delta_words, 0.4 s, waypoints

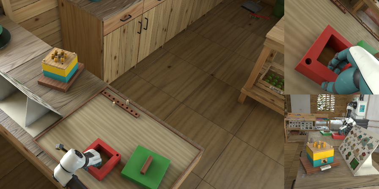R -124 1235 700, -1 100 -1, 60 1 80, 19, tips 17 27 127, 23 61 123, 4 61 120, -10 40 66, -22 39 59. Base. Camera 1288, 7 72 69, 100 -10 0

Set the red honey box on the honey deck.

R left 2 up 22 away 2 tipaway 0 close 15t499527493i498487495m501488494r500500499l500500500 B500500500
